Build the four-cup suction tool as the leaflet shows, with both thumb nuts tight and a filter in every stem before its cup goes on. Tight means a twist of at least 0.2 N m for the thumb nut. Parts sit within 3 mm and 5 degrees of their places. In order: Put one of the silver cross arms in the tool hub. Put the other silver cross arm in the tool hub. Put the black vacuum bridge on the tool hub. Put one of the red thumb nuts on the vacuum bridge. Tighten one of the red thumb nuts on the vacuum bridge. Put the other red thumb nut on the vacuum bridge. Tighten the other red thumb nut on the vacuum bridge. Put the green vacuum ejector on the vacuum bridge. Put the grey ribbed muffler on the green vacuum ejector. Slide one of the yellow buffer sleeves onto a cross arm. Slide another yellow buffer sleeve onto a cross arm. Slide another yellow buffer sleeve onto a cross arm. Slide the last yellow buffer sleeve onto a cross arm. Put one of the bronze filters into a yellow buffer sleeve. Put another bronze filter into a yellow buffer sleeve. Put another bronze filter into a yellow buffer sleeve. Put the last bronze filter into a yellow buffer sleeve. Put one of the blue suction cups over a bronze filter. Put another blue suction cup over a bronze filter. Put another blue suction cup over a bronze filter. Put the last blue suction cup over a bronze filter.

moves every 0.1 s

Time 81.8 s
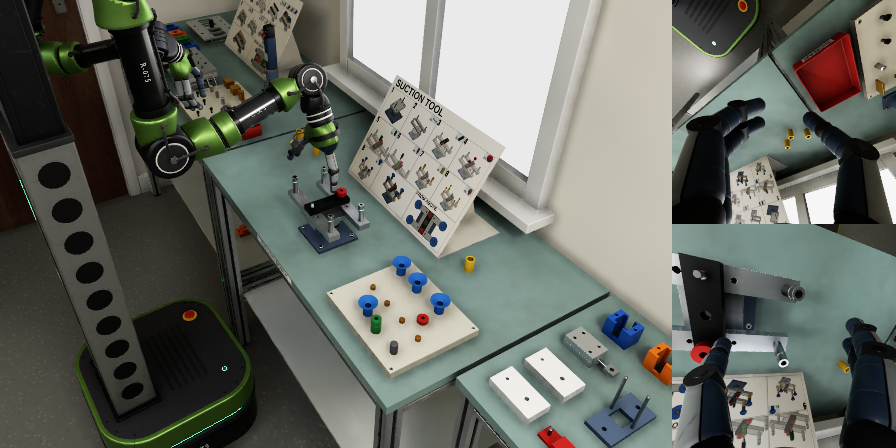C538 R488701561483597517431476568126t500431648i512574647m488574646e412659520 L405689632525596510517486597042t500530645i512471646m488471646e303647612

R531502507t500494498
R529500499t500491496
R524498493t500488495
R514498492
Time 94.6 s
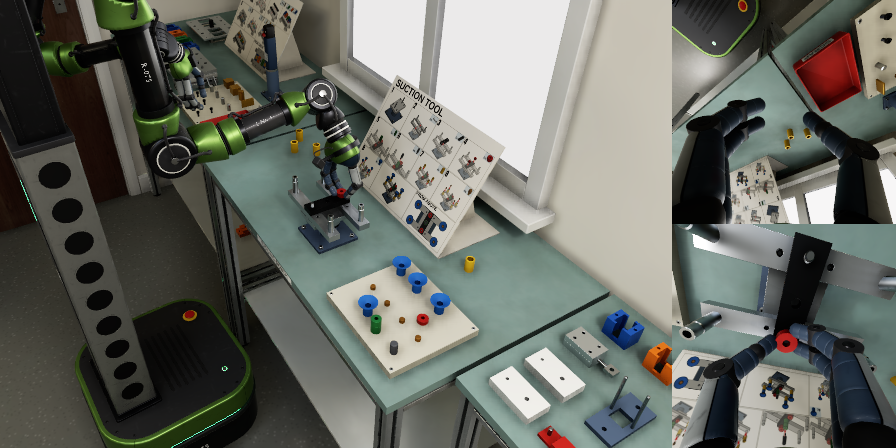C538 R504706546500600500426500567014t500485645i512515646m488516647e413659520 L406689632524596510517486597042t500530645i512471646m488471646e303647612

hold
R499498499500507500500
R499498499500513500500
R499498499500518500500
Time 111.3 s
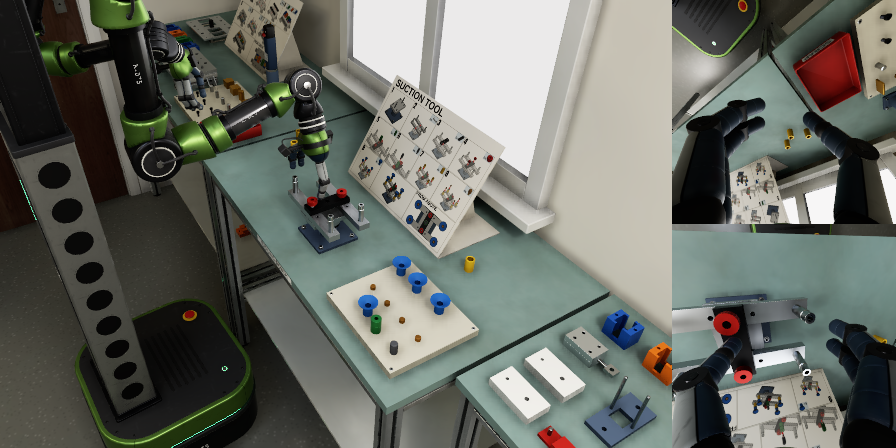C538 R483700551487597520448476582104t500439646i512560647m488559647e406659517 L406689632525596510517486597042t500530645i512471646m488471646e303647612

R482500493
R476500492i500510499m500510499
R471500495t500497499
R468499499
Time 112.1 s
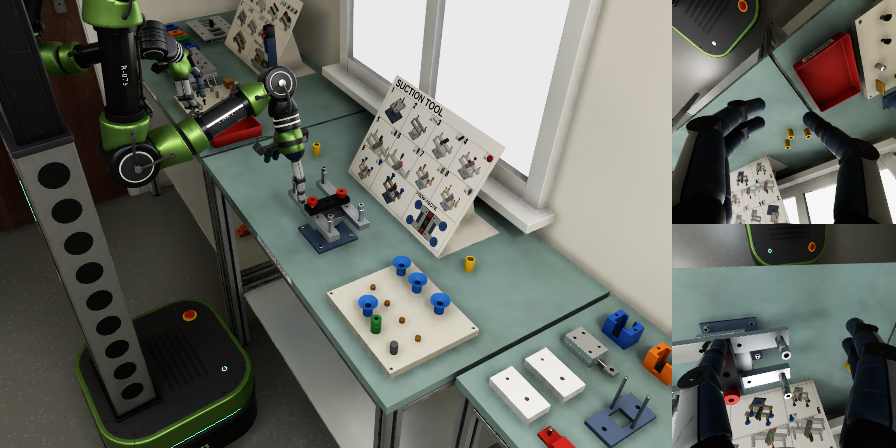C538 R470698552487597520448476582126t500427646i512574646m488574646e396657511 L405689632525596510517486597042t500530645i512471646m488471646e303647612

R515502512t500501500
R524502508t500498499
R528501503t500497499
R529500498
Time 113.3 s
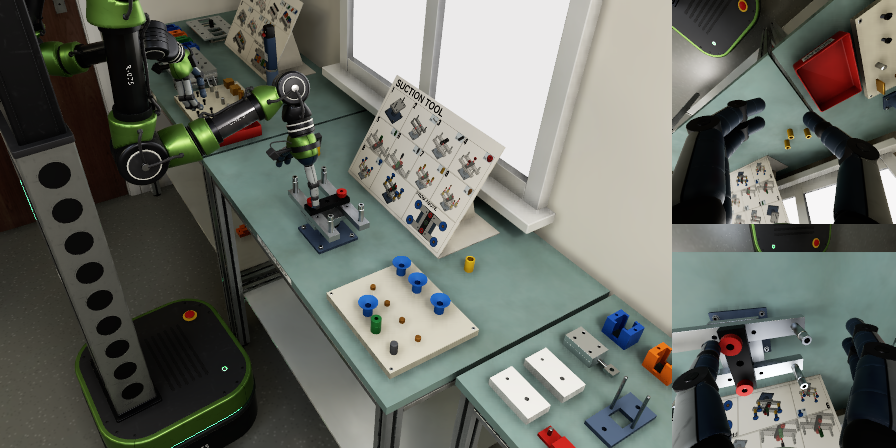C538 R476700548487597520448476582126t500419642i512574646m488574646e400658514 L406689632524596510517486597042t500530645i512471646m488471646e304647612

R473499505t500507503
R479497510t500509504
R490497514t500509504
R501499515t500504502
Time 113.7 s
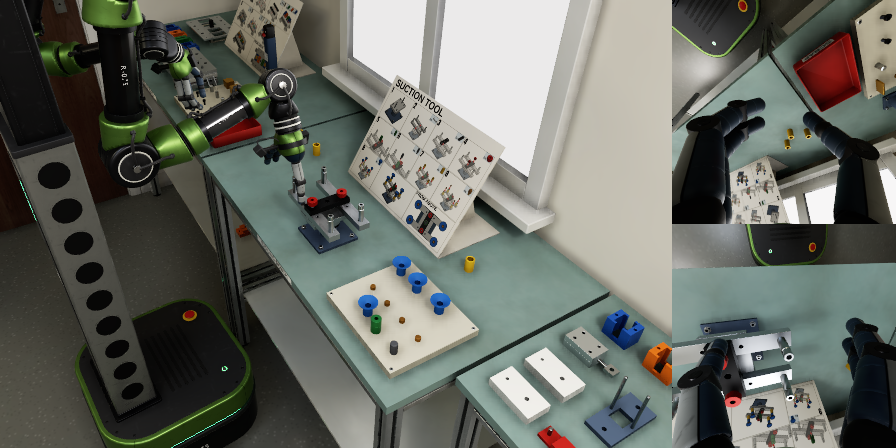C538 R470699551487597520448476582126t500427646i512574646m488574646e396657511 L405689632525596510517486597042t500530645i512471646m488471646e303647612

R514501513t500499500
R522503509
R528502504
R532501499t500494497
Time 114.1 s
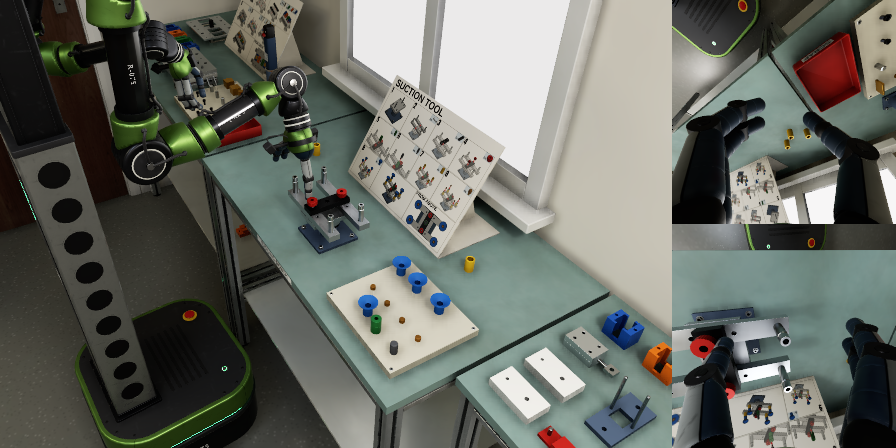C538 R476700555486597520449475582123t500434649i512574646m488574646e401658514 L405689632525596510517486597042t500530645i512471646m488471646e303647612

R529499492t500490496
R522499487t500486494
R513498488t500488495
Rt500498499
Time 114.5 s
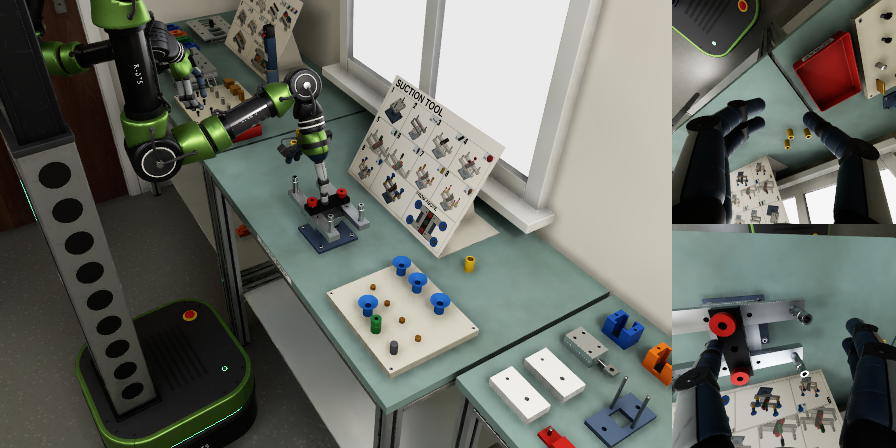C538 R483700551486597521448475582126t500421644i512574646m488574646e406659517 L406689632524596510517486597042t500530645i512471646m488471646e303647612

Rt500502501
hold
hold
Rt500501501
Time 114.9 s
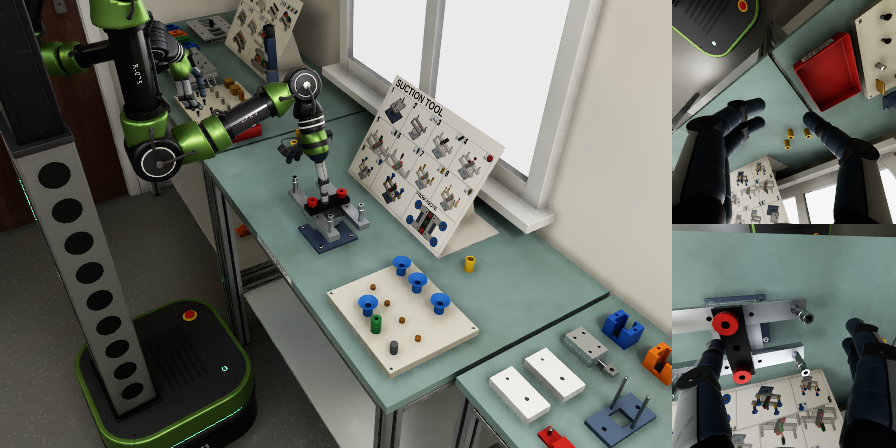C538 R483699551487597520448476582126t500424645i512574646m488574646e406659517 L406689632525596510517486597042t500530645i512471646m488471646e303647612

R497501497t500501501
R494503493500500499500
R487503491
R479502491
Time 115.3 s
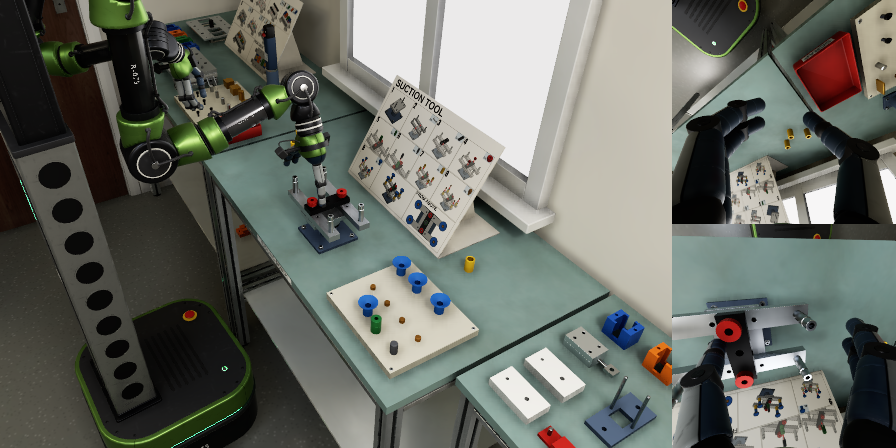C538 R481700549487597520448476582126t500425646i512574646m488574646e404658516 L406689632524596510517486597042t500530645i512471646m488471646e303647612

R472500494
R468499497
R469498502t500505502
R473496508t500509504
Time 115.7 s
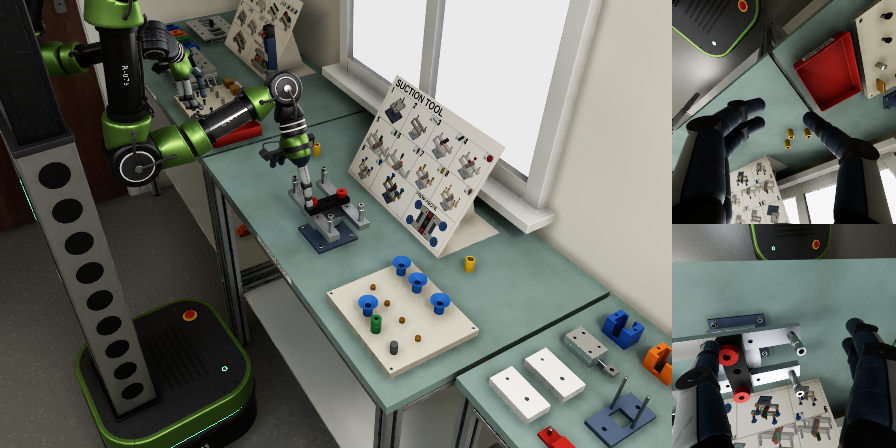C538 R473700548488597520448477582126t500420643i512574646m488574646e397657512 L406689632524596510517486597042t500530645i512471646m488471646e304647612

R484496513t500510504
R496498516
R509501514t500501500
R519502512t500498499
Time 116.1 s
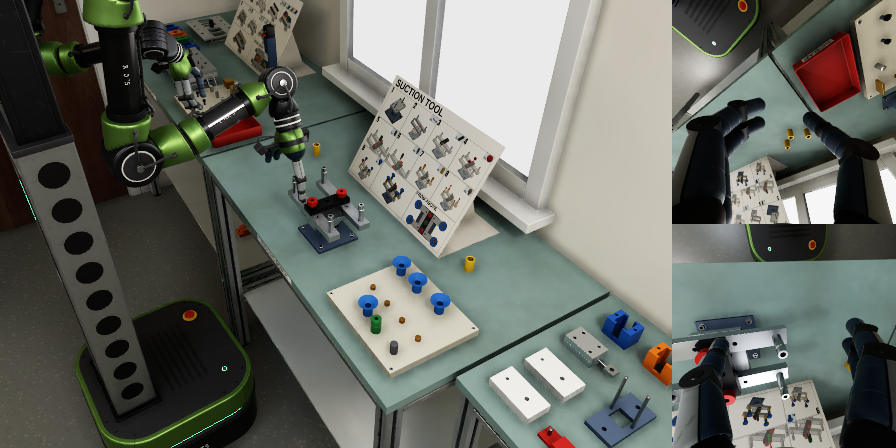C538 R471699553488597520448476582126t500427646i512574646m488574646e397657511 L405689632525596510517486597042t500530645i512471646m488471646e303647612

R526501507
R530501501t500497499
R529501495t500494498
R526499489t500490496
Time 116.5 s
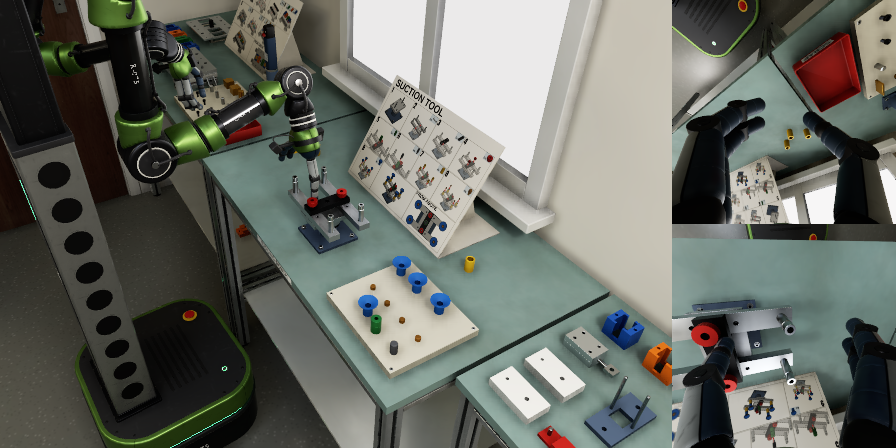C538 R480700554487597520448476582126t500431648i512574646m488574646e404658516 L405689632525596510517486597042t500530645i512471646m488471646e303647612

R516500486t500488495
R504501485t500493497
R491502487t500499500
R481501489t500502501
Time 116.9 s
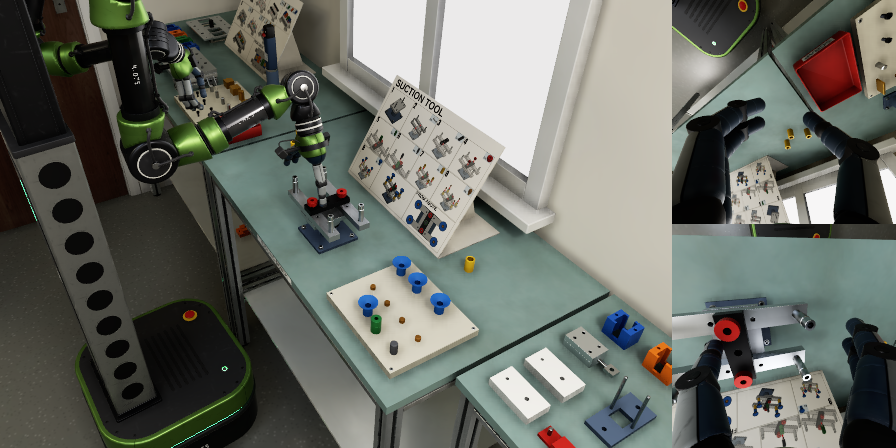C538 R481700550487597520448476582126t500422644i512574646m488574646e404658516 L406689632524596510517486597042t500530645i512471646m488471646e303647612

R474499493
R470498498t500502501
R470497503t500505502
R473496508t500509504
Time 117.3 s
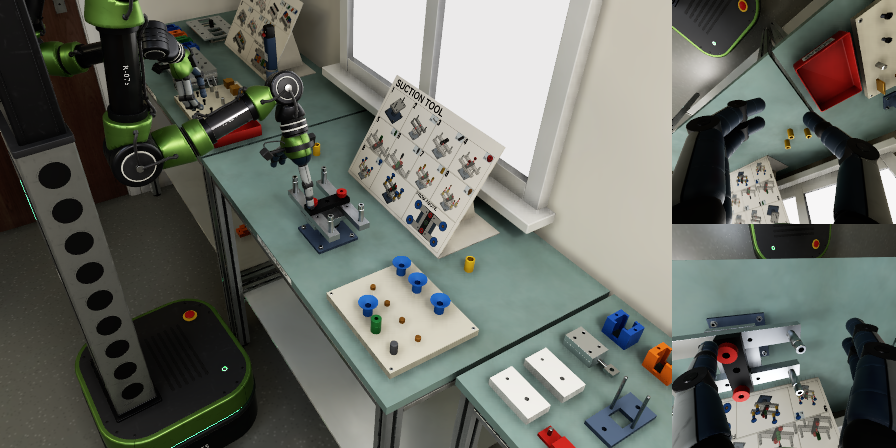C538 R473700549488597520448477582126t500418642i512574646m488574646e397658512 L406689632524596510517486597042t500530645i512471646m488471646e304647612

R483497513t500512505
R495499515t500511505
R508502514t500503501
R519503511t500498499
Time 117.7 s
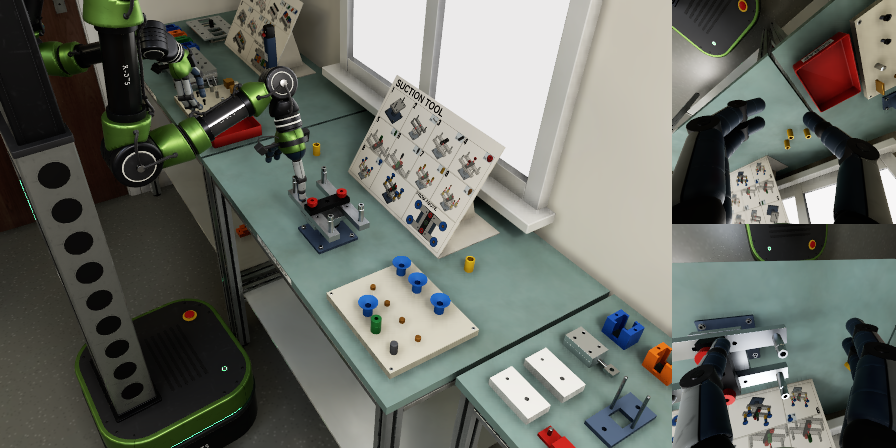C538 R472700554488597520448476582126t500429647i512574646m488574646e397658511 L405689632525596510517486597042t500530645i512471646m488471646e303647612

R526503506t500496499
R529501500
R528499495t500493498
R524498489t500490496
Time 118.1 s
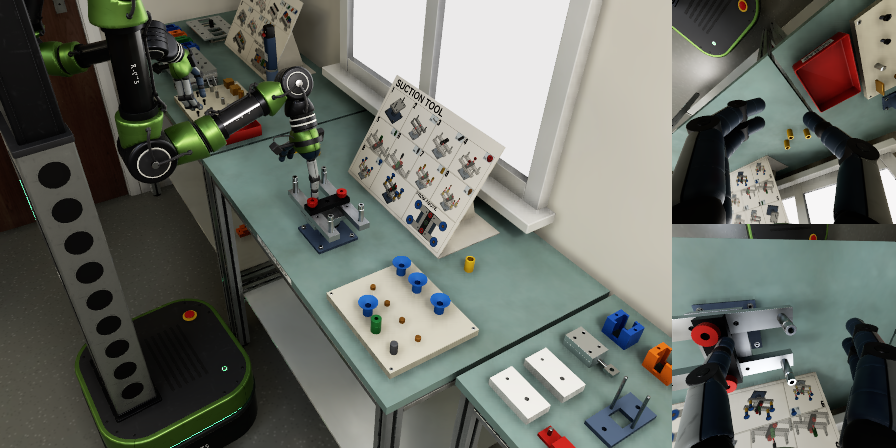C538 R480700554487597521448476582126t500431648i512574646m488574646e404658516 L405689632525596510517486597042t500530645i512471646m488471646e303647612

R515499485t500488495
R503501483
R490502486t500499499
R479502489t500502501
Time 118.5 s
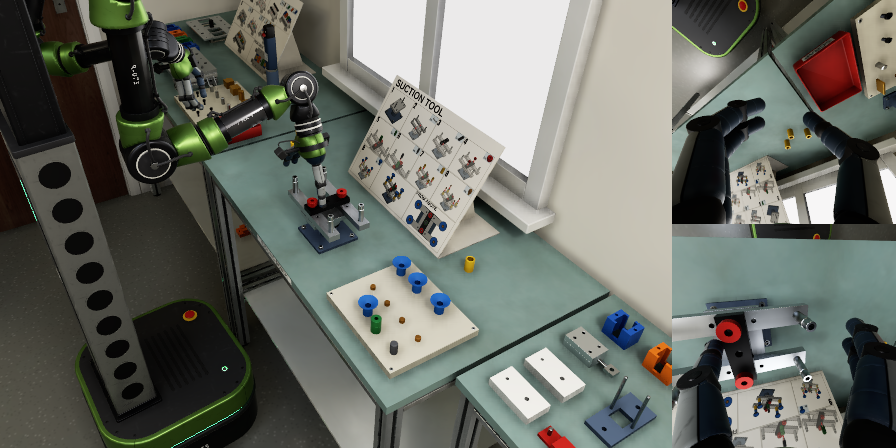C538 R481700549487597520448476582126t500422644i512574646m488574646e404658516 L406689632524596510517486597042t500530645i512471646m488471646e303647612

R473500494t500503501
R470499498
R471498503t500506503
R475496509t500509504
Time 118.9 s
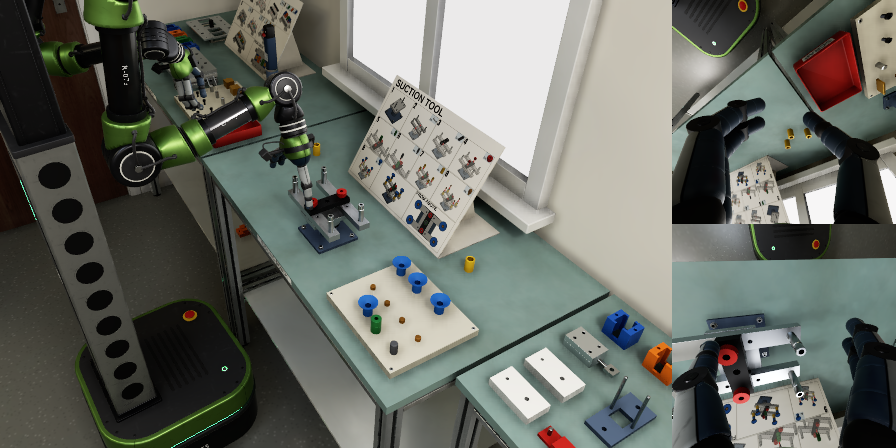C538 R473700549488597520448477582126t500420643i512574646m488574646e397657512 L406689632524596510517486597042t500530645i512471646m488471646e304647612

R484496513t500510505
R496498515t500507503
R509501513t500501500
R520502511t500498499
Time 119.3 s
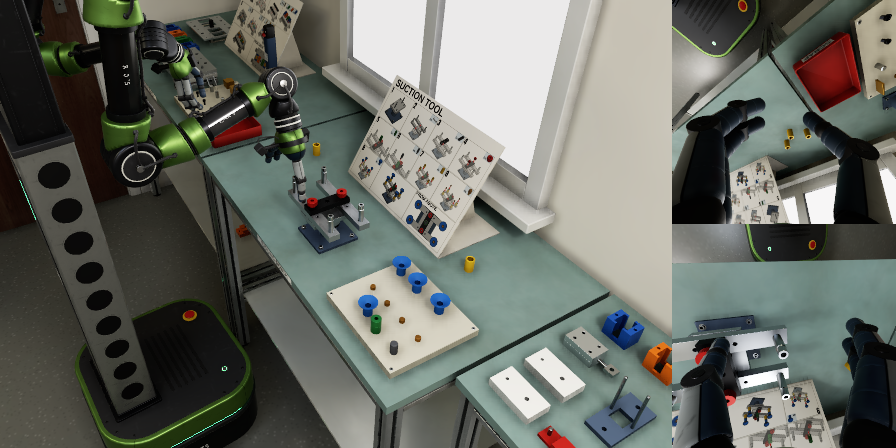C538 R472700553488597520448476582126t500428646i512574646m488574646e397657511 L405689632525596510517486597042t500530645i512471646m488471646e303647612

R527501507
R530500502t500496499
R529499496t500493497
R525498490t500489496
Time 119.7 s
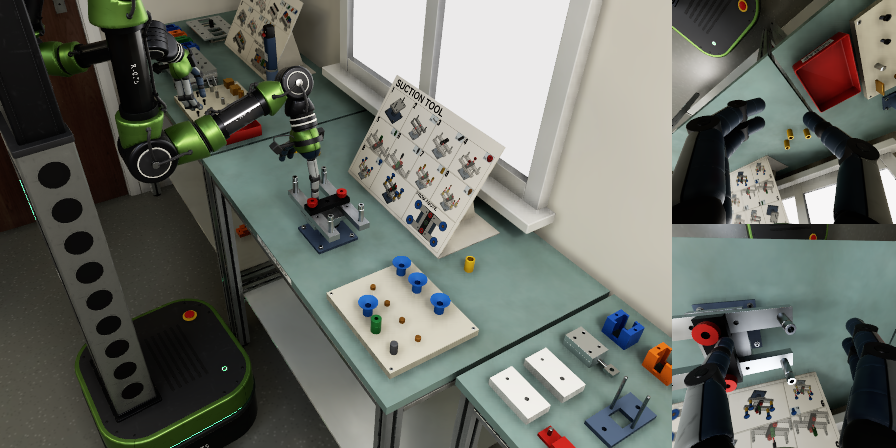C538 R480700554487597521448476582126t500430648i512574646m488574646e404658516 L405689632525596510517486597042t500530645i512471646m488471646e303647612

R517498488t500488495
R509499491t500495498
R503499495t500501500
hold
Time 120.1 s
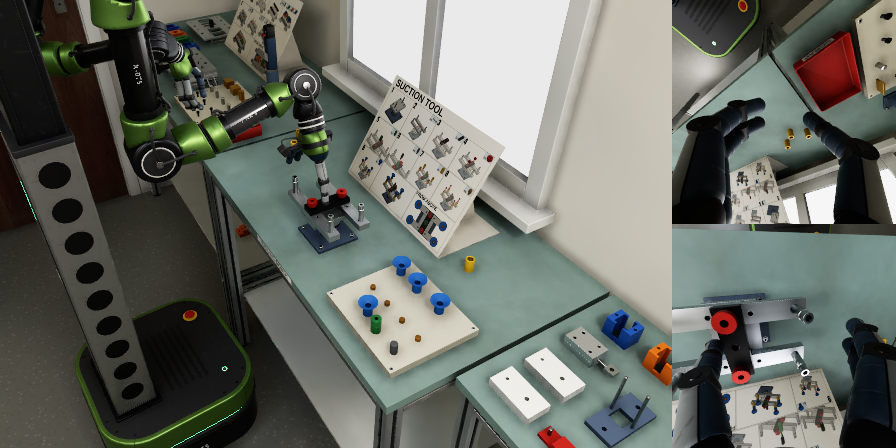C538 R484700551487597520448476582126t500423645i512574646m488574646e406659517 L406689632524596510517486597042t500530645i512471646m488471646e303647612

hold
hold
R495501496
R490502492
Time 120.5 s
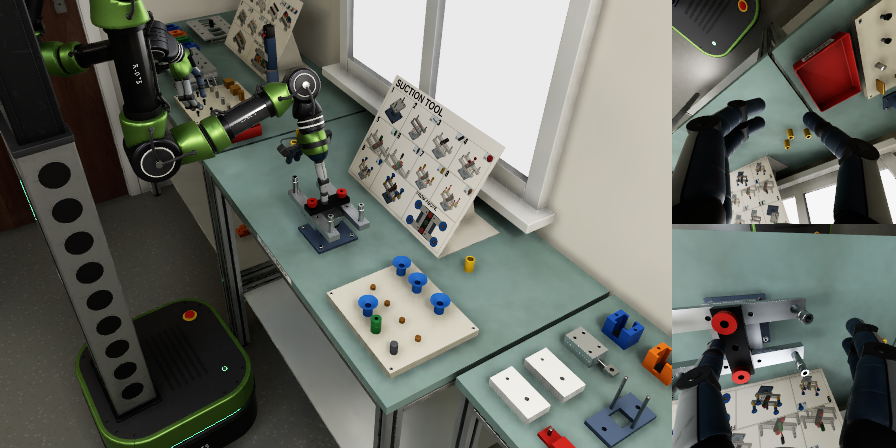C538 R483700551487597520448476582126t500425645i512574646m488574646e406659517 L406689632525596510517486597042t500530645i512471646m488471646e303647612

R482502490
R476501491
R472500495
R469499499t500503502
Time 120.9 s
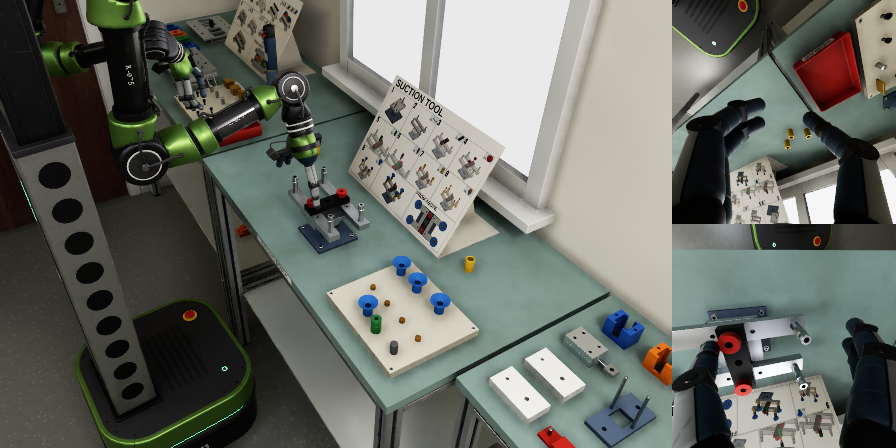C538 R477700549488597520448477582126t500417642i512574646m488574646e400658514 L406689632524596510517486597042t500530645i512471646m488471646e303647612

R472497505500501501500t500508504
R478496511t500511505
R490498515t500511505
R502500515t500505502
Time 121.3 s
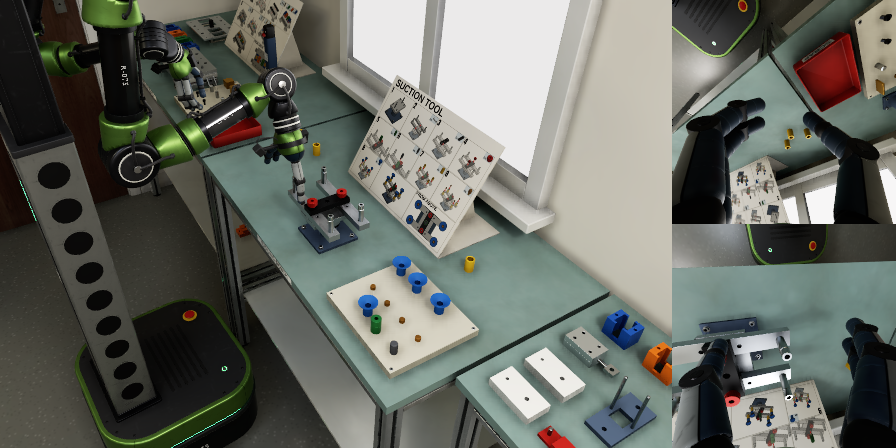C538 R470699552488597520448476582126t500427646i512574646m488574646e396657511 L405689632525596510517486597042t500530645i512471646m488471646e303647612

R515502512t500499500
R523503508
R528502503
R531501499t500495498
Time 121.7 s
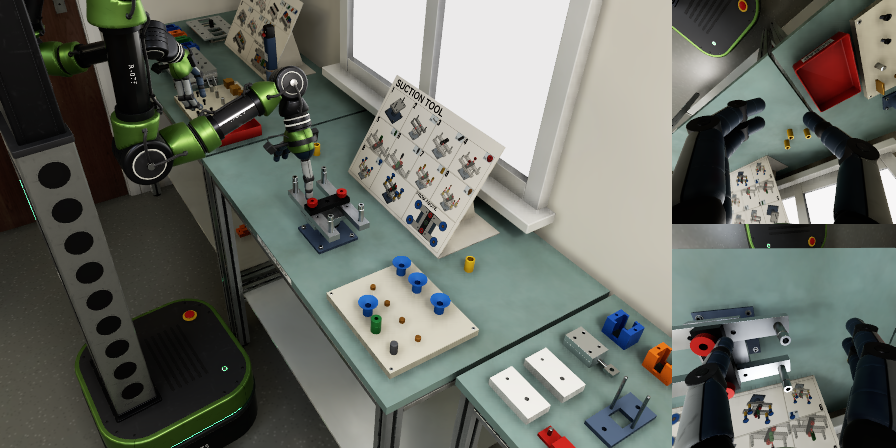C538 R477700555487597520449476582124t500433649i512574646m488574646e402658514 L405689632525596510517486597042t500530645i512471646m488471646e303647612

R528499493t500491496
R521498487t500488495
R508498485
R496499486t500499499
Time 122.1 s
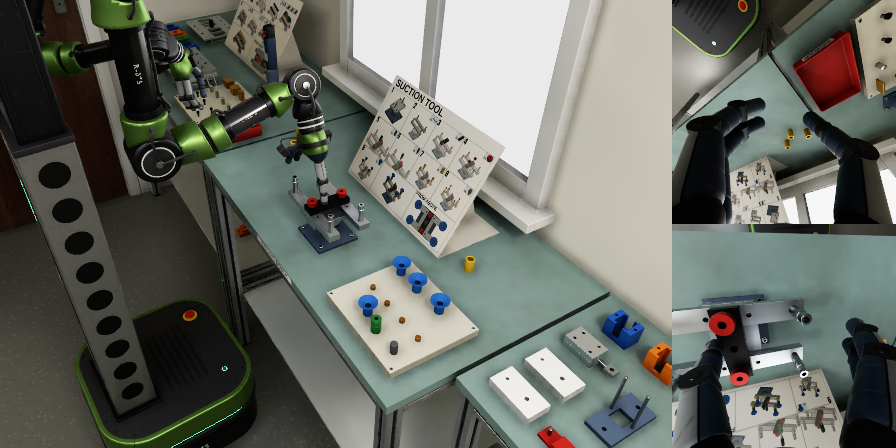C538 R483700551487597520449476582126t500422644i512574646m488574646e406659517 L406689632524596510517486597042t500530645i512471646m488471646e303647612

R483500489t500502501
R475500492
R470500496
R469500499
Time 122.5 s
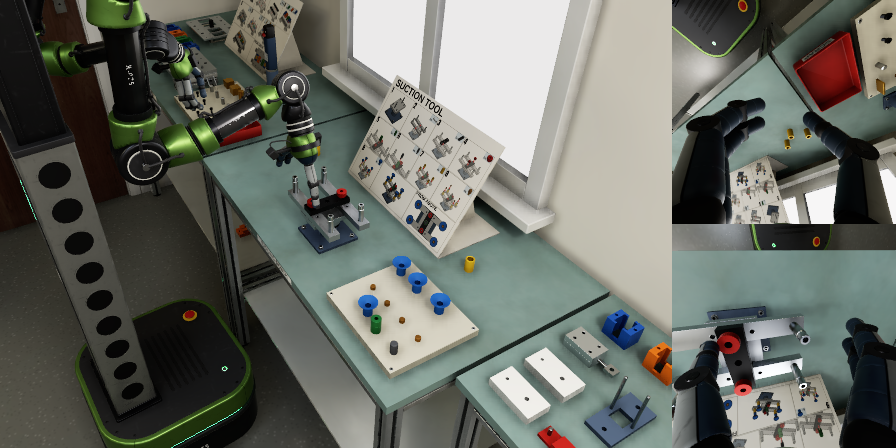C538 R476700549488597520448477582126t500417642i512574646m488574646e400658514 L406689632524596510517486597042t500530645i512471646m488471646e304647612

R472498505t500508504
R479496510t500511505
R490499513t500512505
R502502513t500505502
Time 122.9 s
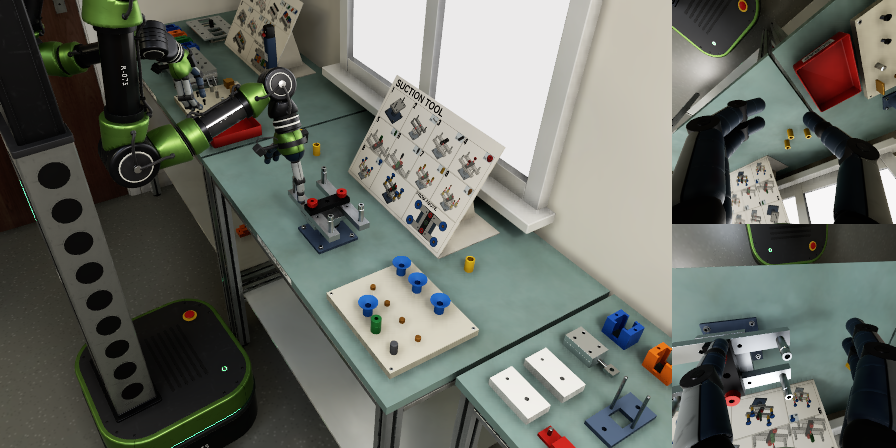C538 R470699552488597520448477582126t500428647i512574646m488574646e396657511 L405689632525596510517486597042t500530645i512471646m488471646e303647612

R514504511t500499499
R522504508t500497499
R527502503t500497499
R531500499t500494498
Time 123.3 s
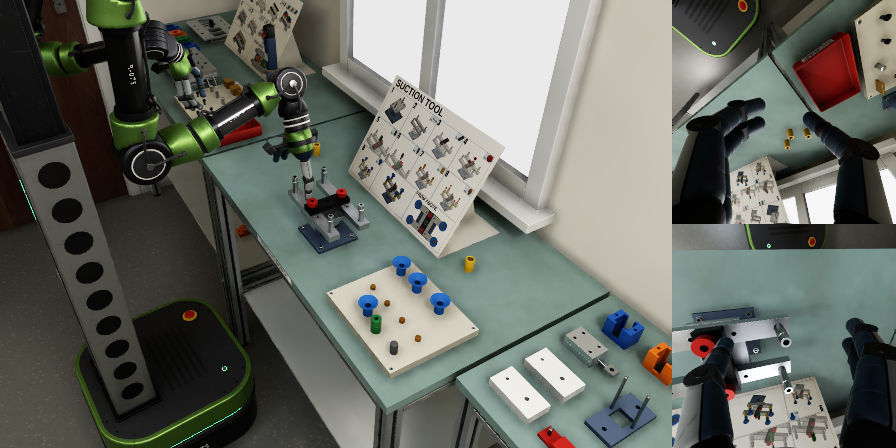C538 R476700555487597520449476582123t500434649i512574646m488574646e401658514 L405689632525596510517486597042t500530645i512471646m488471646e303647612

R528499493t500491496
R523499487t500486494
R511499484t500487494
R498500485t500496498
